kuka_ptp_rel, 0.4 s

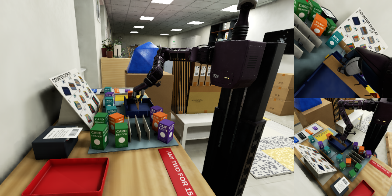R joints 95 72 -124 125 25 -59 89, 460 -290 103, 10 -7 -99, 98 -18 11, 0, tips 13 33 104, 20 45 105, 5 44 106, -9 35 47, -18 35 43. Torso joints 756. Base. Camera 781 471 386, -43 -85 -30, -90 44 4

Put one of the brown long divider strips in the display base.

PTP_REL {A1 -1.69, A2 -0.54, A3 -0.16, A4 -0.92, A5 -1.57, A6 0.88, A7 0.91}
